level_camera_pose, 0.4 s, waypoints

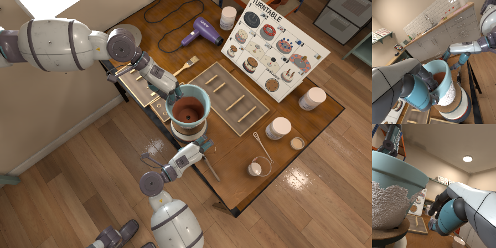R 57 790 206, 52 66 53, 67 -71 23, 9, tips 22 43 153, 34 73 155, 9 73 155. L -72 699 356, 13 99 -5, -91 14 39, 0, tips 21 -48 152, 34 -67 154, 10 -67 154. Base. Camera 1695, -1 94 34, 100 1 0
R514698302552566553567429523009t500500500i500500500m500500500 L482675339513599495409514539000t500500500i500500500m500500500 B500500500

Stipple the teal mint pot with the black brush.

R516698299552566553567429523000t500507500i500492500m500492500 Lt502483494i498509496m499508496
